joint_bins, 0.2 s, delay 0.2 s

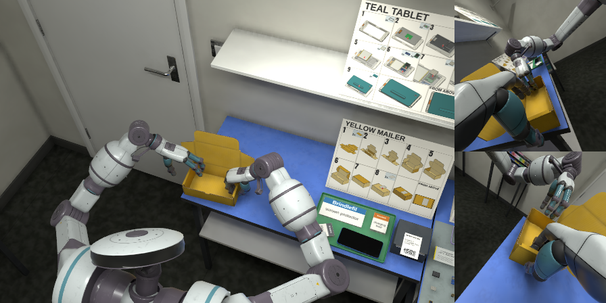R joints 93 39 -48 103 91 -80 -34, 710 -74 832, 0 4 -100, 5 100 4, 4, tips 22 48 151, 30 71 153, 7 74 153. L joints 81 41 -26 106 97 -83 -34, 698 138 900, 0 -27 -96, -14 95 -27, 100, tips 21 2 153, 30 -118 155, 6 -118 154. Torso joints 281. Base. Camera -277 -493 2487, 56 25 -79, 34 -94 -6

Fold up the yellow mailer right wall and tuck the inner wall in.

128 131 130 124 130 126 124 0 128 128 128 128 128 128 128 128 128 121 128 134 128 127 140 141 212 128 128 128 128 128 128 128 128 128 128 128 128 128
